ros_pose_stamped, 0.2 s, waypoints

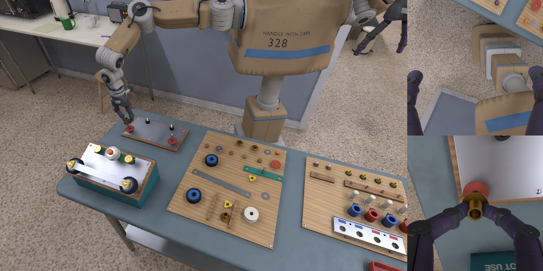R 102 -718 973, 0 0 -100, 57 82 0, 12, tips 0 -15 145, 0 14 146. L 282 201 1341, 0 0 -100, 0 -100 0, 126, tips 0 75 146, 0 -74 147. Base. Camera 915 -449 1653, -70 8 -71, 11 99 0
right_pose: {position: {x: 0.1020, y: -0.7177, z: 0.9732}, orientation: {x: -0.300, y: -0.954, z: -0.001, w: 0.001}}
right_gripper: {position: 0.0119}
right_thumb: {thumb_x: 0.0000, thumb_y: -0.0146, thumb_z: 0.1452}
right_index: {index_x: 0.0000, index_y: 0.0139, index_z: 0.1458}
left_pose: {position: {x: 0.2822, y: 0.2006, z: 1.3407}, orientation: {x: 1.000, y: 0.001, z: -0.001, w: 0.000}}
left_gripper: {position: 0.1261}
left_thumb: {thumb_x: 0.0000, thumb_y: 0.0746, thumb_z: 0.1460}
left_index: {index_x: 0.0000, index_y: -0.0740, index_z: 0.1466}
base: {forward: 0.0000, left: 0.0000, turn_left: 0.000}

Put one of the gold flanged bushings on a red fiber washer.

right_pose: {position: {x: 0.1022, y: -0.7177, z: 0.9638}, orientation: {x: -0.300, y: -0.954, z: -0.001, w: 0.000}}
right_gripper: {position: 0.0000}
right_thumb: {thumb_x: 0.0000, thumb_y: -0.0052, thumb_z: 0.1417}
right_index: {index_x: 0.0000, index_y: -0.0001, index_z: 0.1403}
left_pose: {position: {x: 0.2821, y: 0.2007, z: 1.3408}, orientation: {x: 1.000, y: 0.001, z: 0.000, w: 0.000}}
base: {forward: -0.0001, left: -0.0001, turn_left: 0.000}
